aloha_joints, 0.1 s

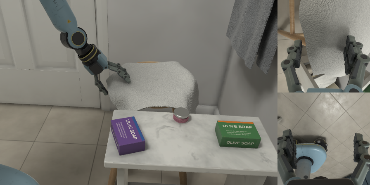R joints 53 0 37 0 -86 0, 628 -241 697, -1 0 -100, 0 -100 0, 104. L joints -34 27 53 -76 -14 57, 13 603 441, 31 49 -81, 48 66 58, 80. Torso joints 380. Camera 645 97 955, -60 58 -56, 68 73 4
[-0.590, 0.463, 0.929, -1.318, -0.248, 0.998, 0.77, 0.918, 0.000, 0.645, -0.002, -1.500, 0.000, 1.00, 0.380]

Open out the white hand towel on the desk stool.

[-0.611, 0.496, 0.976, -1.153, -0.247, 0.862, 0.77, 0.918, 0.000, 0.645, -0.002, -1.500, 0.000, 1.00, 0.380]
